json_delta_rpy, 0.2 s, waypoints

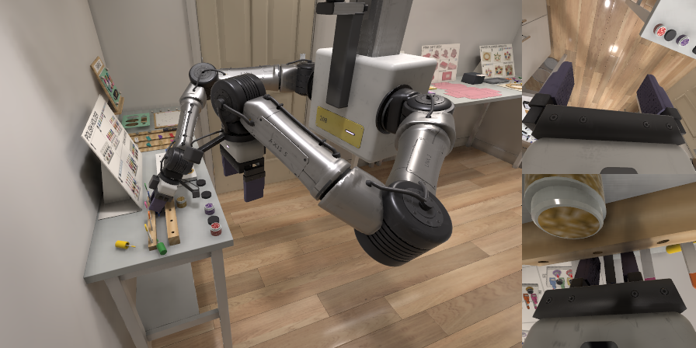R 652 -195 31, 56 -7 -82, 16 99 2, 31. L 494 164 285, 0 0 -100, 0 -100 0, 94. Base. Camera 686 600 601, -40 -74 -53, -88 47 0

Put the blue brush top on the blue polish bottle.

{"right": {"position": {"x": 0.0, "y": 0.0, "z": 10.0}, "grip": 0.24}, "left": {"position": {"x": 0.0, "y": 0.0, "z": 0.1}}, "base": {"forward": 0.2, "left": 0.0, "turn_left": 0.0}}
